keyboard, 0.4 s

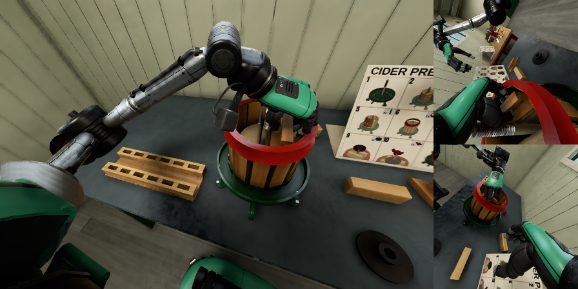R 426 131 241, 0 100 0, -87 0 50, 65, tips 15 6 124, 21 87 126, 4 87 126, -13 87 122, -27 89 109. L 141 239 251, 22 93 29, -94 12 32, 19, tips 15 -29 124, 24 -62 125, 7 -62 125, -10 -42 56, -22 -41 51. Base. Camera 468, -7 74 67, 100 9 0

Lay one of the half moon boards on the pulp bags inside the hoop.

R> x1 L> z8 thumb -3 32 7 index 1 -8 4 middle 1 -9 3
